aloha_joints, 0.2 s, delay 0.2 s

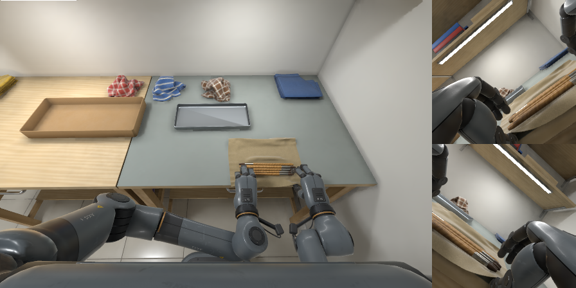R joints -45 8 -10 119 -12 4 16, 401 -285 29, 66 0 -75, 75 0 66, 33, tips 16 19 124, 26 69 125, 6 69 124, -13 40 67. L joints 34 13 -101 90 -45 -97 112, 399 -104 29, 66 0 -75, -75 0 -66, 32, tips 16 -20 124, 26 -69 125, 6 -69 125, -13 -41 67. Torso joints 664. Base. Head 0 54. Camera 118 0 629, 58 0 -81, 0 -100 0
[0.586, 0.224, -1.760, 1.573, -0.782, -1.698, 1.947, 0.33, 0.016, -0.020, 0.124, 0.026, -0.069, 0.125, 0.006, -0.069, 0.125, -0.013, -0.041, 0.067, -0.793, 0.131, -0.167, 2.079, -0.213, 0.071, 0.274, 0.35, 0.016, 0.019, 0.124, 0.026, 0.069, 0.125, 0.006, 0.069, 0.124, -0.013, 0.040, 0.067, 0.664, 0.000, 0.000, 0.000, 0.000, 0.949]

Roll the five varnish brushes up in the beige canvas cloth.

[0.594, 0.227, -1.750, 1.554, -0.775, -1.679, 1.955, 0.18, 0.018, -0.032, 0.123, 0.026, -0.068, 0.124, 0.006, -0.068, 0.124, -0.013, -0.041, 0.067, -0.760, 0.128, -0.162, 2.055, -0.210, 0.066, 0.272, 0.19, 0.018, 0.033, 0.122, 0.026, 0.069, 0.125, 0.006, 0.069, 0.124, -0.013, 0.041, 0.067, 0.664, 0.000, 0.000, 0.000, 0.000, 0.950]
